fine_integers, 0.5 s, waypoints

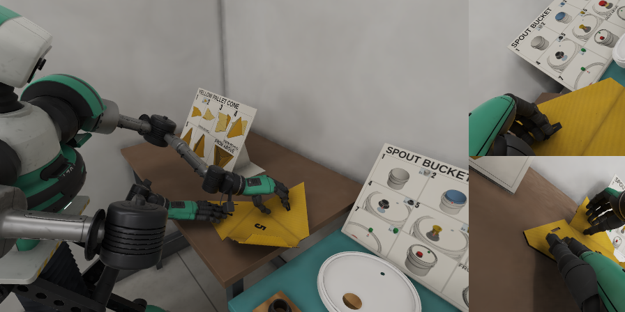R 360 147 784, 25 6 -97, 94 23 25, 30, tips 56 104 74, 27 144 96, 4 154 101, -18 145 97, -40 122 85. L 613 146 851, 45 17 -88, -89 -4 -46, 39, tips 16 -19 124, 21 -74 125, 4 -74 125, -12 -75 122, -28 -78 110. Base. Camera 483 -536 1392, 1 89 -46, 100 -4 -4
36039,14653,78386,18325,23387,3055,2976,5553,10411,7419,2653,14367,9633,434,15408,10123,-1784,14509,9725,-3962,12234,8497,61288,14612,85052,-19655,18192,-3127,3943,1558,-1945,12410,2057,-7387,12530,416,-7389,12489,-1232,-7498,12179,-2765,-7754,10963,0,0,0

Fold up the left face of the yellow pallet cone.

36038,14917,78012,18292,23563,2846,2649,5567,10465,7444,2656,14368,9630,409,14673,10924,-1783,14414,9740,-3968,12235,8494,61058,18255,84600,-19634,18166,-3060,4466,1054,-1430,12410,2054,-7355,12544,413,-7395,12485,-1234,-7486,12179,-2761,-7740,10964,1,-2,-1
